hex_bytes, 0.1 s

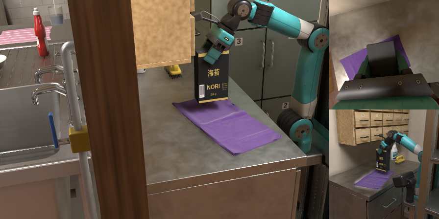R 120 484 1330, -58 81 -12, -21 0 98, 52. Camera 690, -2 46 89, 100 5 0

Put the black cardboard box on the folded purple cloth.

7F66EA7F985E7F778F8EA
